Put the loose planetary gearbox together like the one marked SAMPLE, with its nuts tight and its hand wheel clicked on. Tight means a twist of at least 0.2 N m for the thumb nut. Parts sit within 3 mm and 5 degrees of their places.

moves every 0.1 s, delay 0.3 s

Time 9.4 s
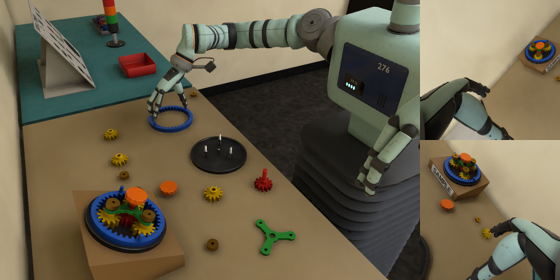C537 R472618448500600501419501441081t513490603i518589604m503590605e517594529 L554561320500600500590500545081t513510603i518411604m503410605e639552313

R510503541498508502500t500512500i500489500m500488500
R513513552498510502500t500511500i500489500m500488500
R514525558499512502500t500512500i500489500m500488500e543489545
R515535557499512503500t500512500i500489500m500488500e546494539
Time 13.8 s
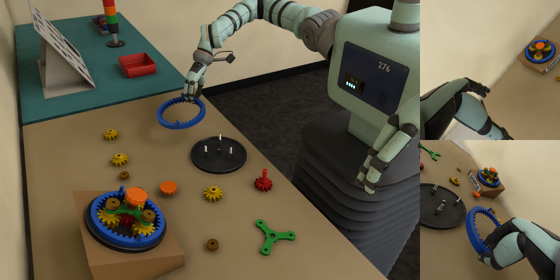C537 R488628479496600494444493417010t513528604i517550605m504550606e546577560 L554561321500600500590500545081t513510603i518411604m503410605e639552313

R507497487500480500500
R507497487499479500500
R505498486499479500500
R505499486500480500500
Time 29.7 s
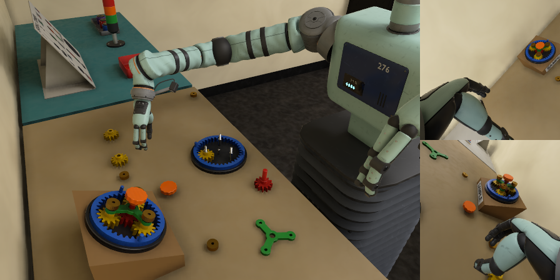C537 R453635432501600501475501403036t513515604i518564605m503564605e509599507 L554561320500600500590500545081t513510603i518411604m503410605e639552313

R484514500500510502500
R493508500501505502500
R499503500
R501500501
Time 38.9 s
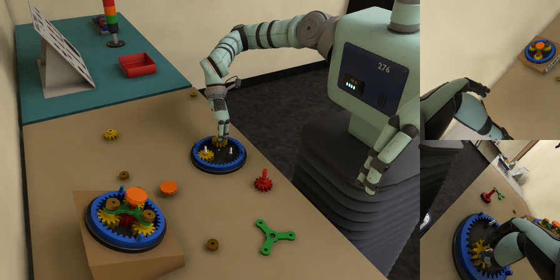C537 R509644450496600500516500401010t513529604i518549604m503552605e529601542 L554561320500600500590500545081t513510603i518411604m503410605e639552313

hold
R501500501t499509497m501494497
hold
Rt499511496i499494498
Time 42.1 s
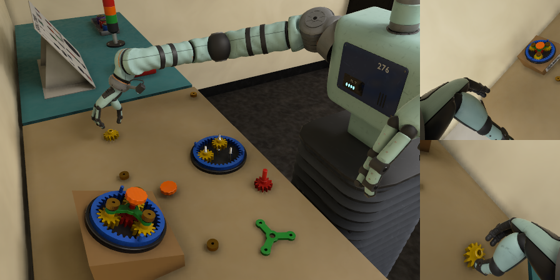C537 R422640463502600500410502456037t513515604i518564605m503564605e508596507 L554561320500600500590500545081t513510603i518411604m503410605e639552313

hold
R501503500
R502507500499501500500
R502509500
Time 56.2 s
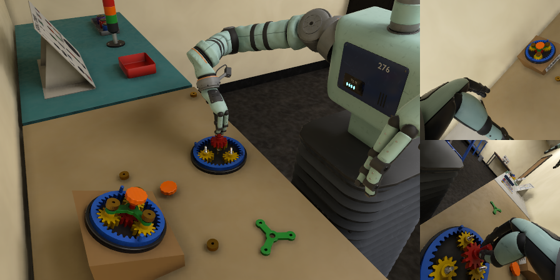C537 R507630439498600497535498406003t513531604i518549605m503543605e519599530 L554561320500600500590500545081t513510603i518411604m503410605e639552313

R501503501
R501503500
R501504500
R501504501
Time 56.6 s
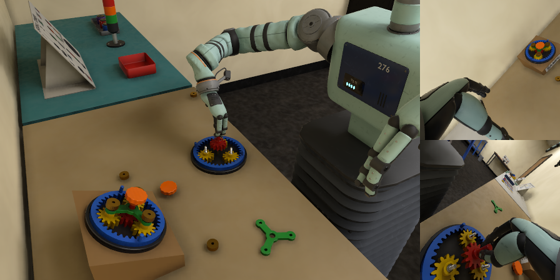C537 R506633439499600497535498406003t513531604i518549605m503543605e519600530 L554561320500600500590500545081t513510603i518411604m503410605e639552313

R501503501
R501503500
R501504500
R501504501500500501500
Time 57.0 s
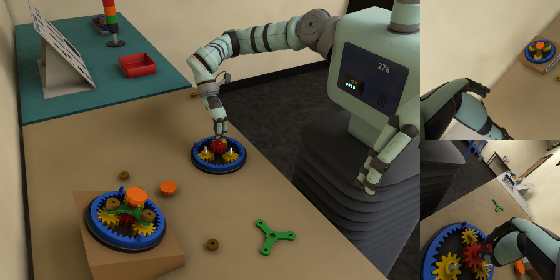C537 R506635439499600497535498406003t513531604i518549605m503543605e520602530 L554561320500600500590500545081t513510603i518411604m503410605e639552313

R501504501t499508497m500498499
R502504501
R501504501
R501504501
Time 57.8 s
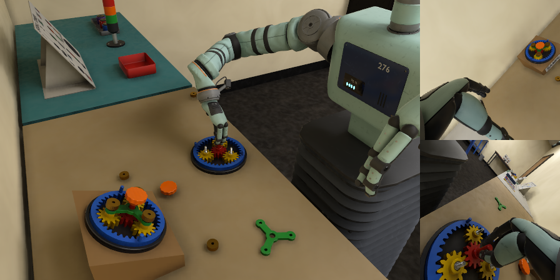C537 R507640439498600497535498406003t513531604i518549605m503543605e521604530 L554561320500600500590500545081t513510603i518411604m503410605e639552313

Rt500502500i500498500m500499500
R501498501t500499500i500501500m500501500
R501496501t500499500i500501500m500502500
R501491500t500498500i500502500m500502500
R501486500t500498500i500502500m500503500
R500482500t500494500i500505500m500508500
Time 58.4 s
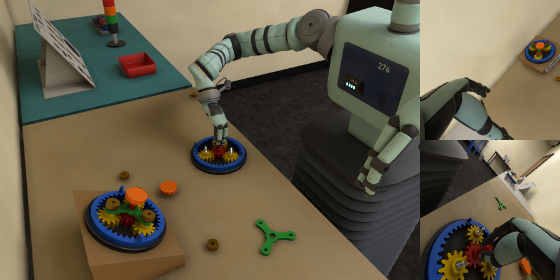C537 R507640440498600497535498406005t513529604i518550606m503543606e521604530 L554561320500600500590500545081t513510603i518411604m503410605e639552313

R500481499t500492500i500507500m500513500
R502486495500503500500t500494500
R506493488500508500500
R512498473500517499500e493508483
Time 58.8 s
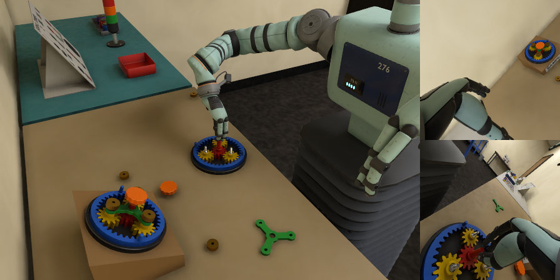C537 R506634439498600497535498406014t513525604i518554606m503549605e520601530 L554561320500600500590500545081t513510603i518411604m503410605e639552313

R518499459500524499500e489512470
R521498449500529500500e485511457
R522498444500532500500e484510445
R523497442500533500500e487508434
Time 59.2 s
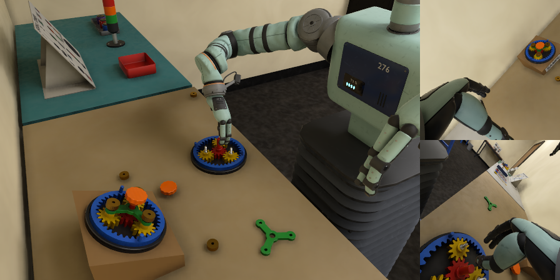C537 R511632428499600499512499401025t513521604i518558606m503558605e516602522 L554561321500600500590500545081t513510603i518411604m503410605e639552313

R523496443500533500500e492505426
R524498443499533500500e499503421
R525503443499533500500e508502419
R523512445500532501500
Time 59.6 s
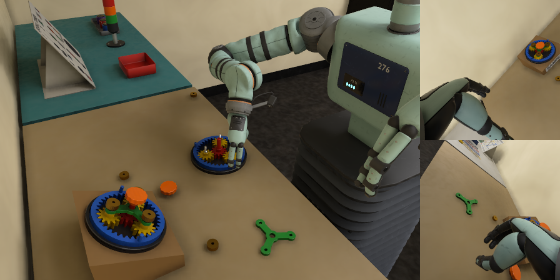C537 R520631403500600501464501407025t513521604i518558606m503558605e510605494 L554561320500600500590500545081t513510603i518411604m503410605e639552313

R521520450500529501500
R517525463499522501500
R511526476499516501500
R506518487499509500500
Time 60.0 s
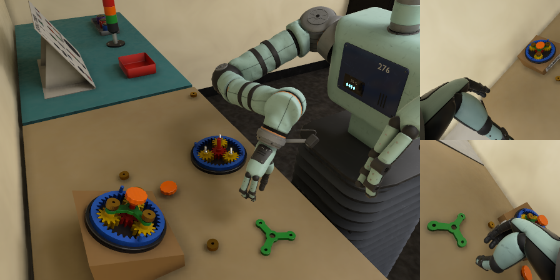C537 R529637378501600502425502434025t513521604i518558606m503558605e517606461 L554561320500600500590500545081t513510603i518411604m503410605e639552313

R503509495499504500500
hold
R501500501
hold
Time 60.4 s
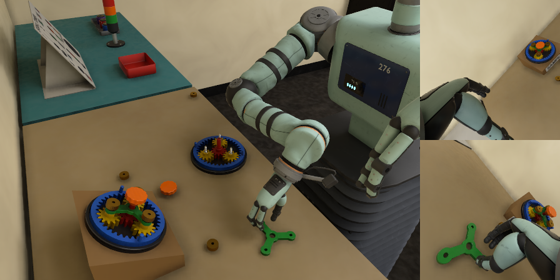C537 R532645371501600501415502447025t513521604i518558606m503558605e524609452 L554561320500600500590500544081t513510603i518411604m503410605e639552313

hold
R501502502
R501506502499500501500
R500508502
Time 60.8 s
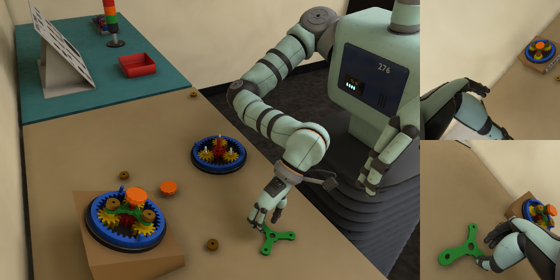C537 R533646371501600501415501447025t513521604i518558606m503558605e524610452 L554561320500600500590500545081t513510603i518411604m503410605e639552313

R501507502
R501505502
R501503502t500503500i500495500m501497500
R501501502t500505500i500493500m501494500
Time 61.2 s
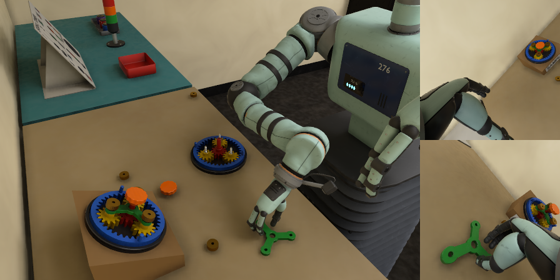C537 R533649371500600500415500447025t513521604i518558606m503558605e524612453 L554561320500600500590500545081t513510603i518411604m503410605e639552313

R502500502i500493500
Rt499504500i500492499m500494500
Rt499504500m500494500
Rt500501500i499497499m500499500
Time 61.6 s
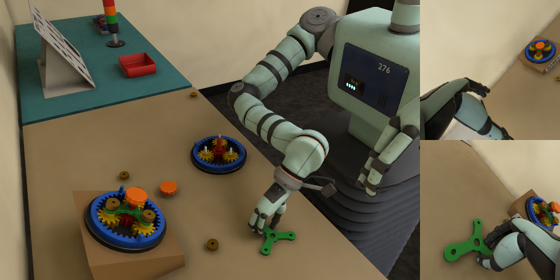C537 R533651371500600500415500447016t513525604i518553606m504553606e525612453 L554561320500600500590500545081t513510603i518411604m503410605e639552313

Rt501507498i499495498m500499499
Rt501512496i499492497m500498498
Rt502514495i499491497m500496498
R500498501t502514496i499490497m500495498
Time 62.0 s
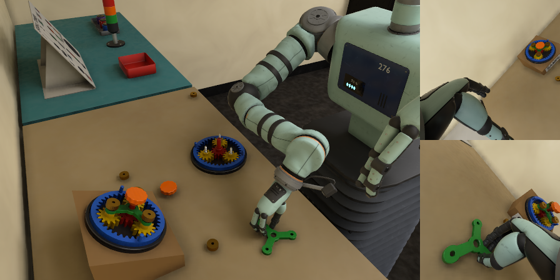C537 R533651371500600500415500447013t513525605i518550606m504551606e525612453 L554561320500600500590500545081t513510603i518411604m503410605e639552313

R499494503500498500500
R496488507500496500500
R492476519500490500500
R486465532500482500500
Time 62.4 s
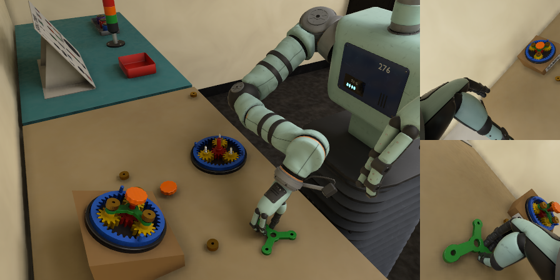C537 R533650371500600500416500446011t513526604i517550606m504550605e524612454 L554561320500600500590500545081t513510603i518411604m503410605e639552313

R480464543500474500500
R475468551501469500500
R475477554501467499500
R476485555501466499500
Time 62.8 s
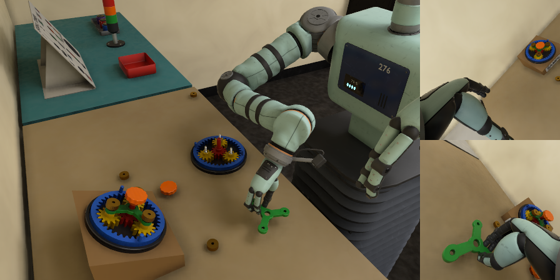C537 R528639381500600500428500430011t513526604i517550606m504550605e517608463 L554561320500600500590500544081t513510603i518411604m503410605e639552313

R474491554500466499500
R472496552500467499500
R473498553500467500500e510491553
R474497553500467500500t500514496m500497499e512492543
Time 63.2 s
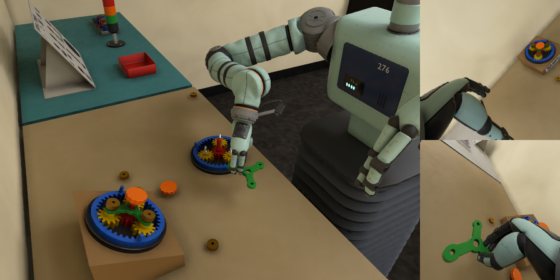C537 R517631404499600501471501404011t513526604i517550606m504550605e509602494 L554561320500600500590500544081t513510603i518411604m503410605e639552313

R478497547501471499500e509492530
R482498539501476499500
R488501526500483500500
R493502515500490500500
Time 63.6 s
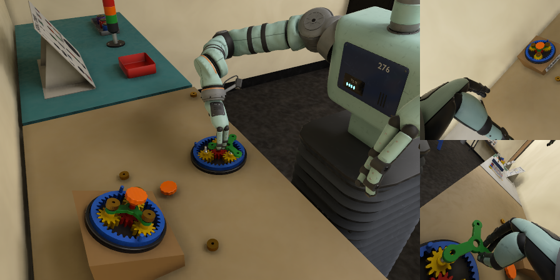C537 R505630429499600500525500403011t512526604i517550606m503551605e513597521 L554561320500600500590500544081t513510603i518411604m503410605e639552313

R498505508
R501507504501499500500
hold
R501500501
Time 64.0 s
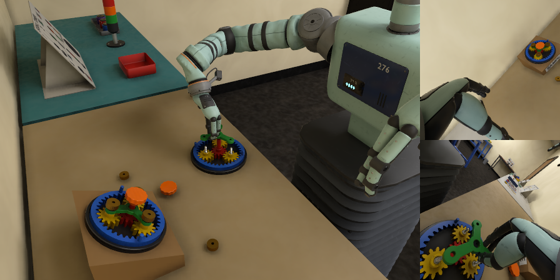C537 R501632437499600500541500409011t512526604i517550606m503551605e515597525 L554561320500600500590500544081t513510603i518411604m503410605e639552313

hold
hold
R501500500500500498500
R503501500499501494500
R503502500498501494500
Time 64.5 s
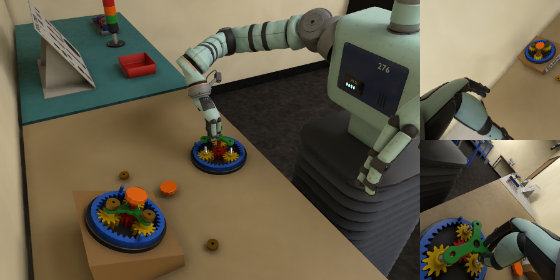C537 R502633437499600501541501409011t512526604i517550606m503551605e515597525 L554561320500600500590500545081t513510603i518411604m503410605e639552313

R502504501
R501505501
R502505501
R502505501
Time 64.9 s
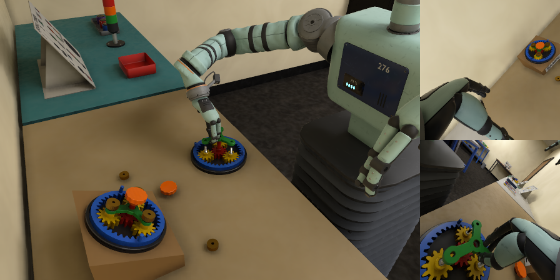C537 R502635437506600499541497409011t512526604i517550606m503551605e516599525 L554561320500600500590500544081t513510603i518411604m503410605e639552313

R501504501
R500504501
R500504500
R501504500
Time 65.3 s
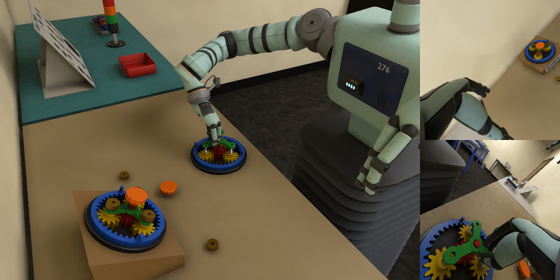C537 R503637437506600499541497409011t512526604i517550606m503551605e516600525 L554561320500600500590500545081t513510603i518411604m503410605e639552313

R501504501
R501504501
R501504501
R501504501
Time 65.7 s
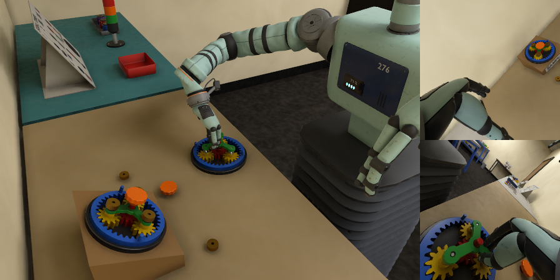C537 R503640437506600499541497409011t512526604i517550606m503551605e517602524 L554561320500600500590500545081t513510603i518411604m503410605e639552313

R502504500
R502503500
R501501501t502513496i500491497m500495499
Rm500495498
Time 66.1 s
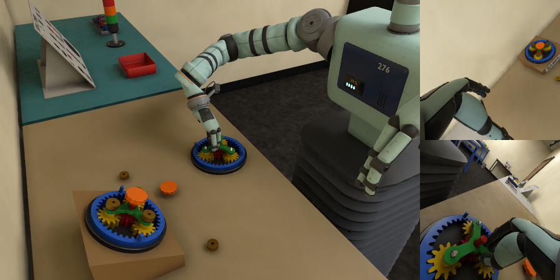C537 R503643437506600499540497409009t512528604i517548605m503550605e517603524 L554561320500600500590500545081t513510603i518411604m503410605e639552313

Ri500491497
hold
Rt501507498i500495498m500497499
R500501501t500501500i500499500m500499500
Rt500501500i500501500m500501500
Rt500500499m500502500
R501499501t500500499i499501499
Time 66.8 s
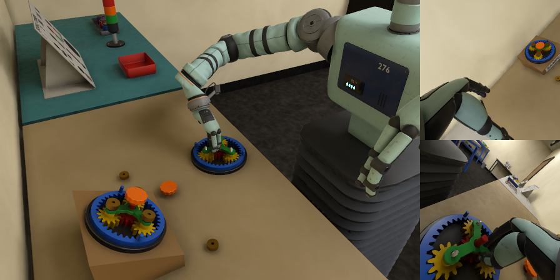C537 R503643437506600499541497409011t512527605i518549606m503550605e517604524 L554561320500600500590500545081t513510603i518411604m503410605e639552313

R501497501t500499499i499502499m500502499
R501492501t500493500i500510499m500508500
R501487501t501491500i500511499
R501484500t501495500i501507500
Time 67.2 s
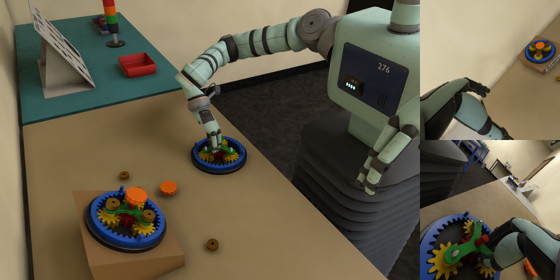C537 R503643437506600499541497409015t512524604i517552605m503553605e517604524 L554561320500600500590500544081t513510603i518411604m503410605e639552313

R500481500i500502500
R500482501
R501487501i500499500
R501492501
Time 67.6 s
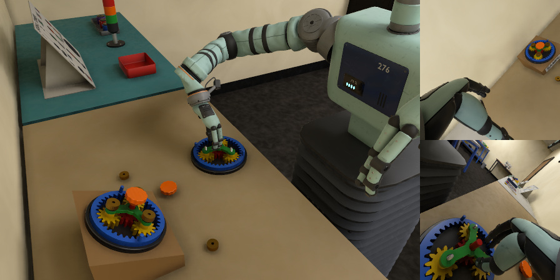C537 R503637437506600499540497409030t513518604i518561605m503560606e516600525 L554561320500600500590500545081t513510603i518411604m503410605e639552313

R501496501
hold
hold
R495498499500502500500t500494500i500506500m500507499
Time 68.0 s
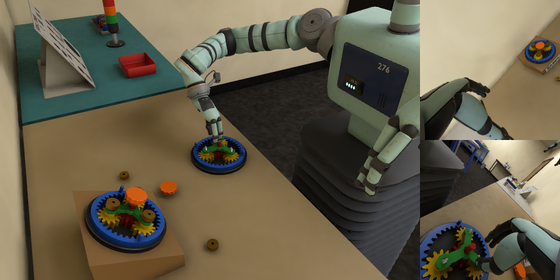C537 R503633437506600499541497409030t513518604i517560605m503560606e515598525 L554561320500600500590500545081t513510603i518411604m503410605e639552313

R487498496500506500500t500493500i500507500
R472499489500514501500
R457499484500521502500
R446498481501526502500
R440497480501529502500
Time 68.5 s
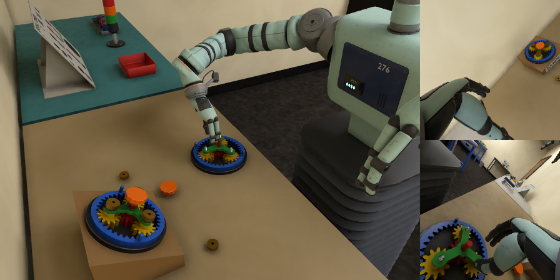C537 R498633435506600499534497406040t513513604i518566605m503566605e514598522 L554561320500600500590500545081t513510603i518411604m503410605e639552313

R439497480501530503500
R440498479501530503500
R443501480501529503500
R447507482502527503500
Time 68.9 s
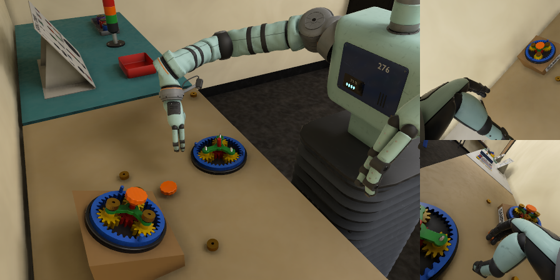C537 R473633427504600499495499400043t513511604i518567605m503567605e509597510 L554561320500600500590500545081t513510603i518411604m503410605e639552313

R457517484501522503500
R467524487501517503500
R481520493501510503500
R493511498500505502500
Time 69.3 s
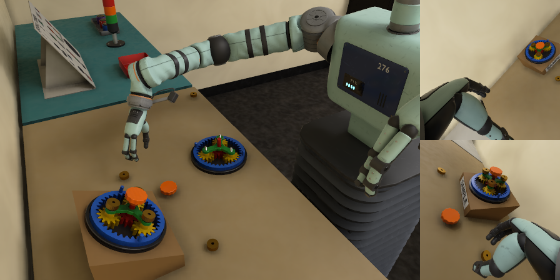C537 R449636418503600500455501411044t513511604i518567605m503567605e506595492 L554561320500600500590500545081t513510603i518411604m503410605e639552313

R499504501
hold
R501499501500500501500
hold
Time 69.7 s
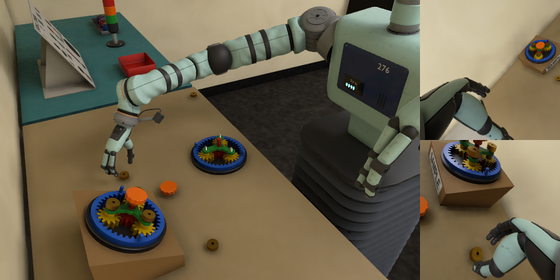C537 R441644415501600501444501417044t513511604i518567605m503567605e507597485 L554561320500600500590500545081t513510603i518411604m503410605e639552313

hold
R501503500
R502508500500500501500
R502510500
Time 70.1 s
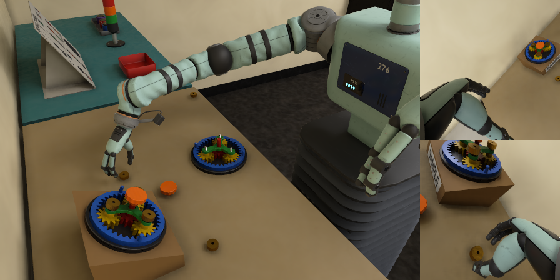C537 R441644415501600501444501417044t513511604i518567605m503567605e507597485 L554561320500600500590500545081t513510603i518411604m503410605e639552313

R502509499t500504500i500498500m500498500
R502507500t500509500i500492500m500492500
R502505500t500512500i500488500m500489500
R502502500t500511500i500489500m500489500
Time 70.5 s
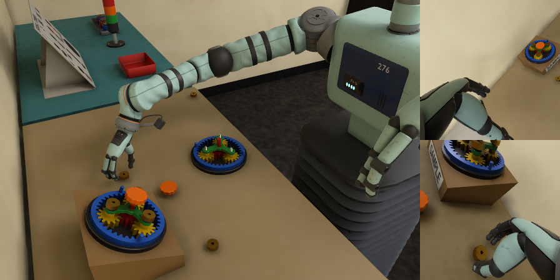C537 R441648415500600501444501417043t513511604i518567605m503567605e508599484 L554561320500600500590500545081t513510603i518411604m503410605e639552313

R502500501t500501500i500501500m500501500
Rt500506499i500497499m501500500
R501499502t501509497i500495498m501498499
Rt501510498i500493499
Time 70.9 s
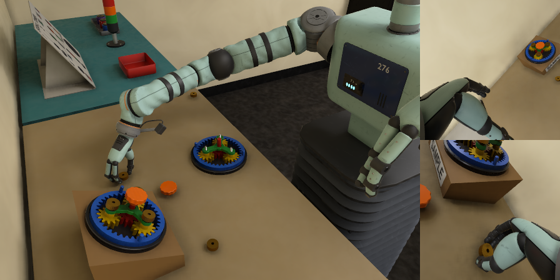C537 R442650414500600501444501417022t513522604i518556605m503556605e508600483 L554561320500600500590500545081t513510603i518411604m503410605e639552313

Rt500504499i500496499
hold
Rt500504499
Rt500505499i500497500
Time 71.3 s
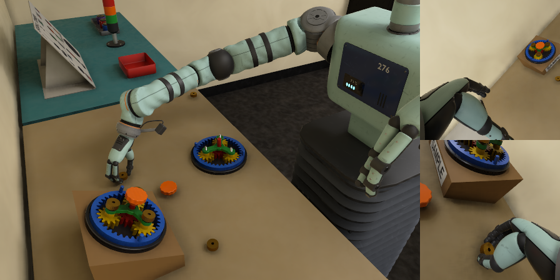C537 R442651414500600501444501417020t513524604i518556605m504558605e508600483 L554561320500600500590500545081t513510603i518411604m503410605e639552313

R502498501
hold
hold
R503493502500499500500t501506499i499496499m500497500
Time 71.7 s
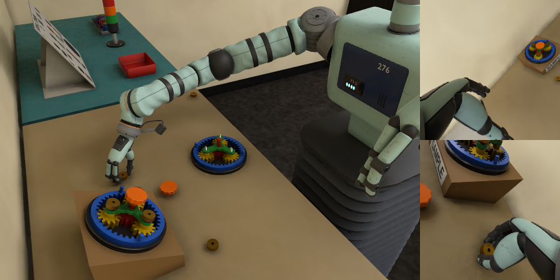C537 R442651414500600501444501417020t513524604i518556605m504557605e508600483 L554561320500600500590500544081t513510603i518411604m503410605e639552313

R507486503500498500500
R518475507500495500500
R531467512500492500500t500508498i500495499m500497499
R543469518499489500500t500509498m500496499
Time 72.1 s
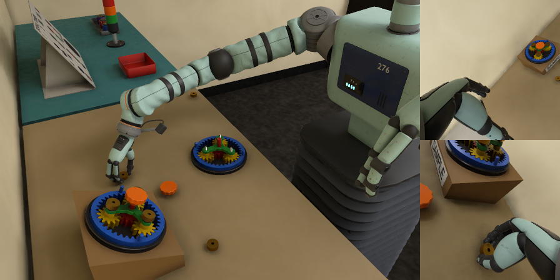C537 R442649415500600501445501417020t513524604i518555605m504557605e508599486 L554561320500600500590500544081t513510603i518411604m503410605e639552313

R550475521499486499500t500510497i500494498
R554484521500485498500
R557491520501485498500m500495498
R557496522500485498500
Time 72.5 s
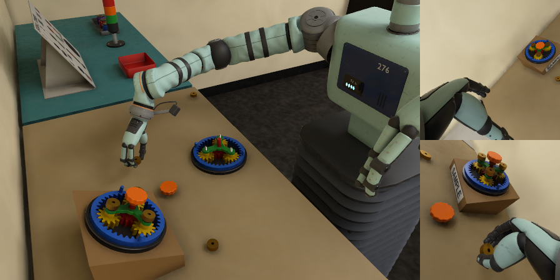C537 R457637420498600500456499410019t513524604i518555605m504557605e508597505 L554561320500600500590500544081t513510603i518411604m503410605e639552313

R555499524500485498500
R549500521500486498500
R541500516500489498500
R528500510501492499500
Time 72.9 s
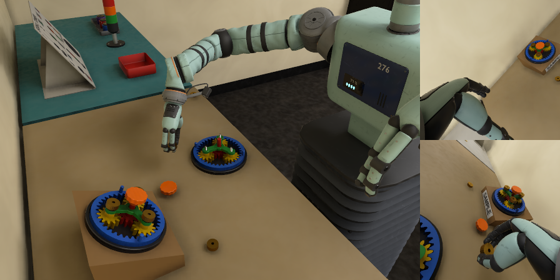C537 R482634429498600500477500403019t513524604i518554605m503556605e514595522 L554561320500600500590500544081t513510603i518411604m503410605e639552313

R517500506501495499500
R508503503
R503506501
hold
